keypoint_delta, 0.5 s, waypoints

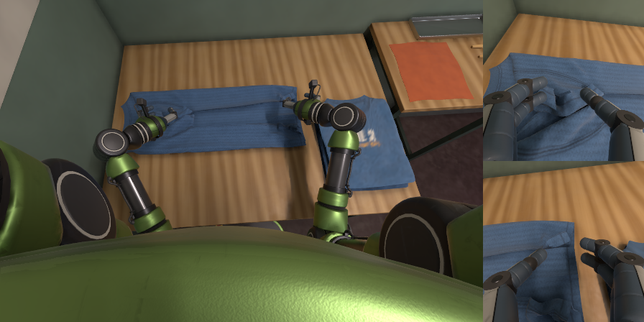R 199 648 470, -5 64 76, 100 0 7, 45, tips 0 -32 146, 12 30 147, -12 31 146. L -274 639 417, -5 57 82, 100 0 7, 45, tips 0 32 146, 12 -30 147, -12 -30 147. Base. Camera 730, 0 94 35, 100 0 0

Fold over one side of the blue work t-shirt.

R500370500495500499504500499t500499500i500500500m500500500 L500370500505500501496500500t500500500i500500500m500500500 B500500500
